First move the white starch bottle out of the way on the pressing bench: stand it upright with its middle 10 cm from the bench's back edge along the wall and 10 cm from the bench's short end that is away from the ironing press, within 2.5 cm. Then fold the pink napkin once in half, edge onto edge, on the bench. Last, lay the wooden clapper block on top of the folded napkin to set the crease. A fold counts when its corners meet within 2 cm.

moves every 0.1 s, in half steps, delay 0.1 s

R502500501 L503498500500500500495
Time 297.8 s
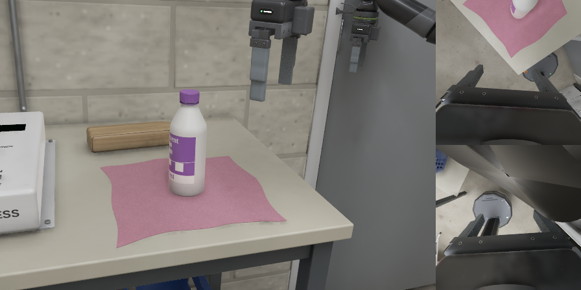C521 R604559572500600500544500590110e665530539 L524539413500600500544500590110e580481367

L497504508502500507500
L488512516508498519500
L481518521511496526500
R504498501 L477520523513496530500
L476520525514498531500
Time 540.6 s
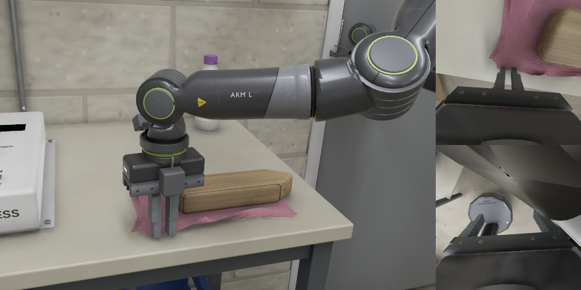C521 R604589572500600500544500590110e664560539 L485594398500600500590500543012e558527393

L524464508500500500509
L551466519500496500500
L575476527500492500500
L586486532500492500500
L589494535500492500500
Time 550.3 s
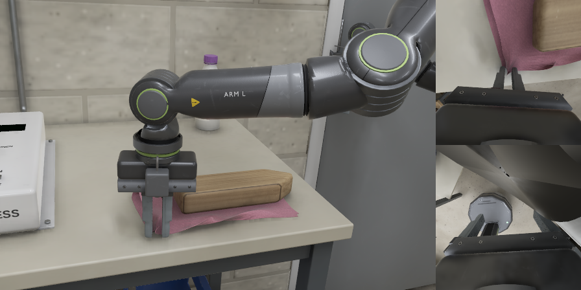C521 R604589572500600500544500590110e664560539 L483595398500600501599500511014e555527395

hold
hold
L504502501500500500500
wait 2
L506500499
L506496499
L504492501
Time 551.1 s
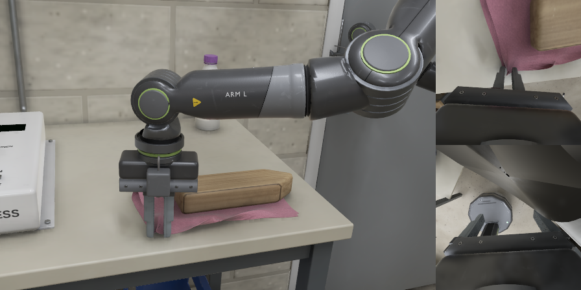C521 R604589572500600500544500590110e664560539 L484595398500600500600500510015e556527395

L504488501500500500515
L504480498
L505470494
L504460491
L504454488
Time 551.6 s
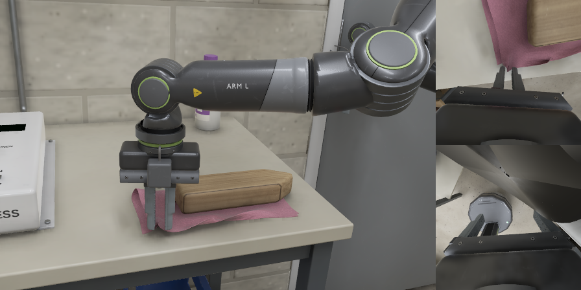C521 R604589572500600500544500590110e665560539 L484590397500600500600500510015e557525392

L506456489
L506466492
L505480496
hold
hold
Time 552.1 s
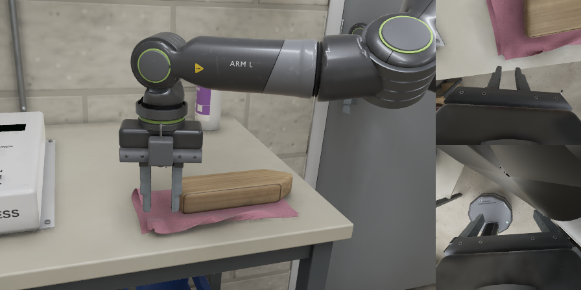C521 R604589572500600500544500590110e665560539 L485581394500600500600500510030e558521387

hold
hold
L524498508500492500484
L549498515500484500500
L573498520499476502500
L588496526500468500500
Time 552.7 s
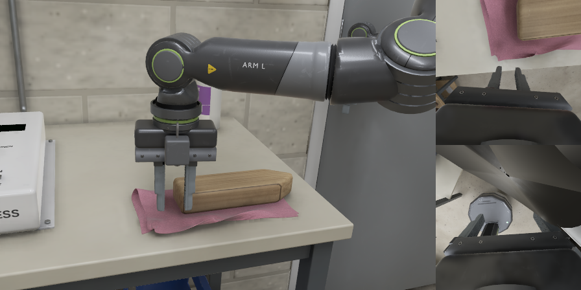C521 R604589572500600500544500590110e665560539 L492582397500600500598500518022e562521384

L598498529501466498500
L600500531500466500500
L599502532500466500500
L598506537501466498500
L594514541501468498500
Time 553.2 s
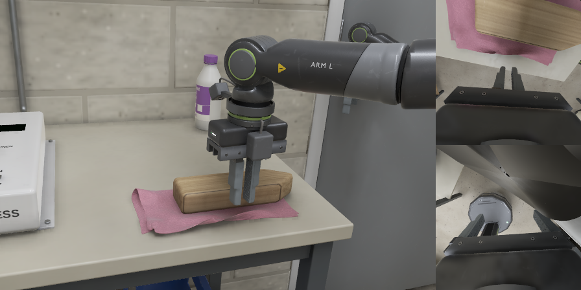C521 R604589572500600500544500590110e665560539 L518582405500600500588501548014e580519371

L592524545501470498500
L583530543500474500500
L571534539500478500500
L548534526500486500500
L523530513
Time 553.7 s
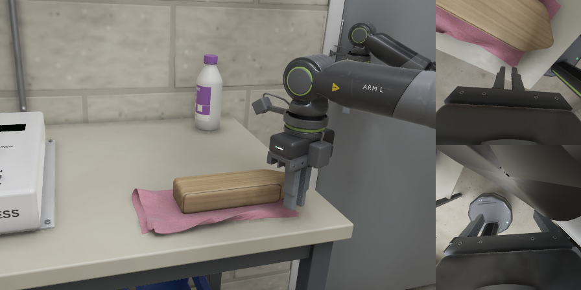C521 R604589572500600500544500590110e664560539 L540590416500600500573500568014e597528373

L509518504
hold
hold
L502498501
L502500501
L502502501500498500500
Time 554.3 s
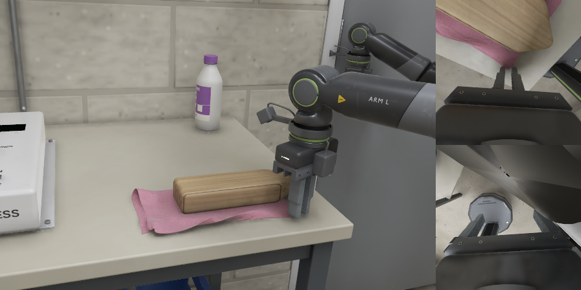C521 R604589572500600500544500590110e664560539 L541593417500600500573500569014e601532376

L500506500
L501506498500498500500
L503504500500498500504
hold
L502502501500500500507
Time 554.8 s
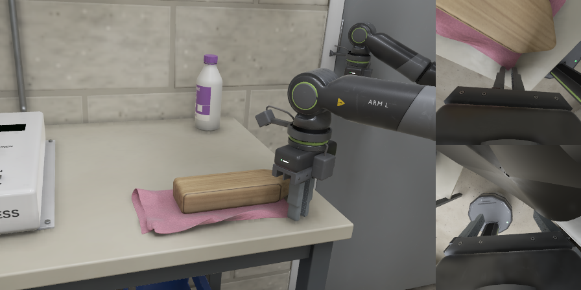C521 R604589572500600500544500590110e664560539 L541595417500600500571500570014e602533377

L504502501500506500500
L506502502500510500510
L508502503500512500500
L509502502500510500500
L509502502500510500500
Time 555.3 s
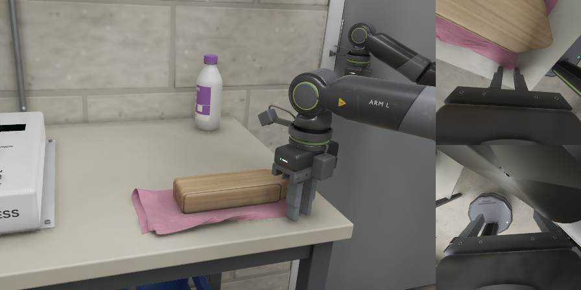C521 R604589572500600500544500590110e664560539 L541595418500600500576500565023e602533377

L509502502500508500500
hold
L506502499498502499500
hold
hold
